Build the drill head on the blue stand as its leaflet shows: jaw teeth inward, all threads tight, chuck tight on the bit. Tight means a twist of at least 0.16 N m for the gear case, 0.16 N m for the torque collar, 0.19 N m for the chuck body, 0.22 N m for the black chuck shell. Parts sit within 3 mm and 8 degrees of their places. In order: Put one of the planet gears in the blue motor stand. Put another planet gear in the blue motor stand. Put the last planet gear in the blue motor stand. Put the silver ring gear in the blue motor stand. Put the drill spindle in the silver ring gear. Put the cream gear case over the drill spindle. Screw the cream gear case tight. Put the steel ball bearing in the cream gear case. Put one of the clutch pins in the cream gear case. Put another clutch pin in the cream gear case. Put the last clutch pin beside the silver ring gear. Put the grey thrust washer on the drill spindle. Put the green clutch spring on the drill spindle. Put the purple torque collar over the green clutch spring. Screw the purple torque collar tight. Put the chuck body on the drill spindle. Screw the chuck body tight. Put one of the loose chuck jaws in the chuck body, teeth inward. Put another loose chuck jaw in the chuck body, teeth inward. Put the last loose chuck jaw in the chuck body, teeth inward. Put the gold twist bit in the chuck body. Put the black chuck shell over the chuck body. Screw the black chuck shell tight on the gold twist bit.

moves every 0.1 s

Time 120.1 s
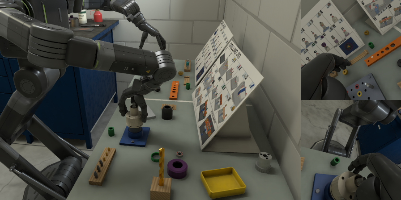C527 R483612441500600502413499549067t515506625i524588626m506588625r490540566l479540559e438541404 L500592571500600500401500513096t515512623i521394624m504394625r487393622l472396602e436542643

R499499499498438500500
R499499499498441500500e519491523
R499499499499459500500
R500499498499480500500
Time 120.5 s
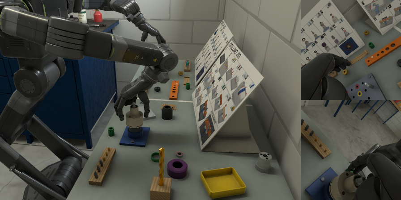C527 R483612441500600501401500485067t515506625i524588626m506588625r490540566l479540559e446539412 L499592571500600500401500513096t515512623i521394624m504394625r487393622l472396602e435542643

hold
hold
hold
Rt500503500i500496500m500495500
hold
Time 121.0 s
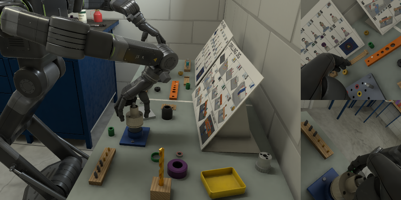C527 R484612441499600500401499483066t515506625i524587626m506587626r490540566l479540559e446539413 L499592571500600500401500513096t515512623i521394624m504394625r487393622l472396602e436542643

Ri500496500m500495500
Rt500503500i500495500m500495500
Rm500495500
Rt500503500i500495500m500495500
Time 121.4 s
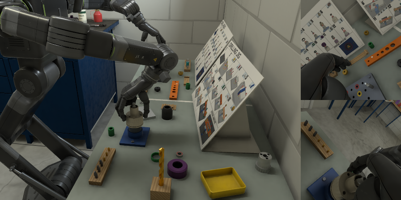C527 R484612441500600500401500484056t515509625i524581626m506580626r490540566l479540559e446539413 L499592571500600500401500513096t515512623i521394624m504394625r487393622l472396602e435542643

Rt500499500i500495500m500499500
Ri500495500
R499499500500503499500t500504500i499498500m500497499
R499499500500508499500t501510499i499496499m500494498r500500498l500500498
R499499500500516500500t501515499i499493499m500492498r500500497
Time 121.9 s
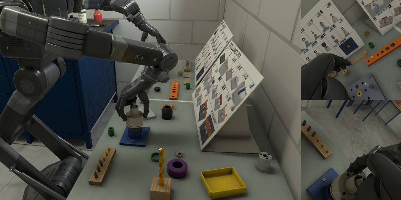C527 R483612441500600500401500488054t515510625i524579626m506579625r490540565l479540559e446539413 L499592571500600500401500513096t515512623i521394624m504394625r487393622l472396602e436542643

R499499500500526500500r500500497l501500497
R499499500500538500500t501515498i499491499m500491498r500500497e489504487
R499499500500548500500r500500497l501500498
R499499499501555500500r500500497l500500498e476503474
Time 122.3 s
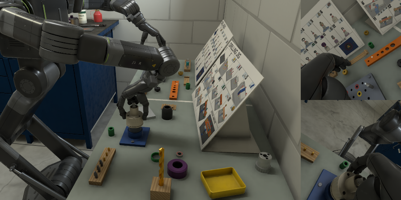C527 R483612441500600499405500532052t515511624i524579625m506579625r490540562l479540556e442541408 L499592571500600500401500513096t515512623i521394624m504394625r487393622l472396602e436542643

R499499499501558500500r500500497l500500498
R499499499500559499500e465499467
R500499499500560500500t501514499r500501497l500501498
R499499499500559499500
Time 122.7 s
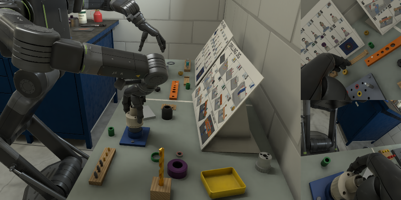C527 R484612441500600499455500589052t515511624i524579625m506579625r490540559l479540553e430541397 L499592571500600500401500513096t515512623i521394624m504394625r487393622l472396602e435542643

R499499498500559499500e454495470
R499499498500557499500r499501499l500501499
R499499498500552499500e464488481
R499500498500548499500e471485486
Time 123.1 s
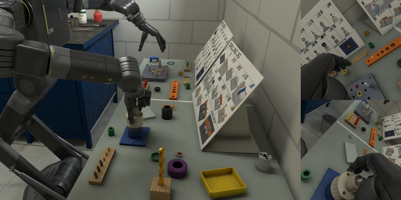C527 R484612441499600500528500596052t514511624i524579625m506579625r490541557l478541552e414539387 L499592571500600500401500513096t515512623i521394624m504394625r487393622l472396602e435542643

R499500498500542499500r500502499l500501499
R499499498500537499500
R498500498500533500500
R498500499500532500500e491499497
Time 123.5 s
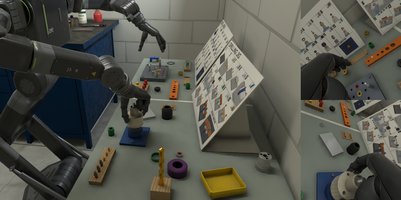C527 R484612441500600501572500570052t515511624i524579625m507579625r490543556l478542551e408534384 L499592571500600500401500513096t515512623i521394624m504394625r487393622l472396602e435542643

R498500499499532500500e489509496
R498500499499533500500
R498500498499533500500
R498500498499538500500
